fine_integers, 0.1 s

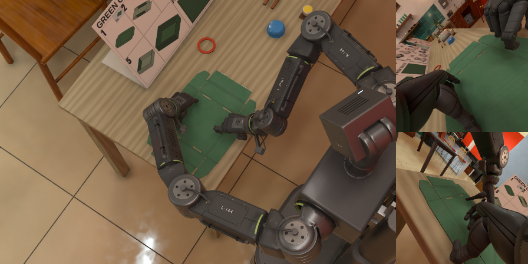R 429 -5 19, 15 5 -99, 93 34 16, 30, tips 13 10 91, 13 69 91, 5 37 62, -8 34 55, -18 33 50. L 587 4 8, 0 -1 -100, -1 100 -1, 65, tips 13 14 102, 13 -91 103, 5 -37 63, -9 -34 56, -18 -33 50. Base. Camera 35 487 1709, 27 -25 -93, -81 -59 -8
42857,-470,1876,17388,24948,1984,2996,1270,1002,9076,1306,6853,9118,528,3663,6235,-835,3353,5539,-1812,3270,5019,58674,352,827,145,-31390,96,6533,1256,1410,10171,1311,-9103,10307,528,-3663,6291,-859,-3355,5555,-1810,-3308,5010,0,0,0

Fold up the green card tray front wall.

42946,-516,1835,17402,24962,1991,2992,1270,1002,9093,1294,6924,9126,529,3664,6246,-771,3361,5554,-1791,3274,5051,58604,194,111,116,-31373,32,5020,1364,161,10534,1392,-8971,10370,553,-3638,6271,-864,-3358,5554,-1772,-3266,5045,2,-4,-2
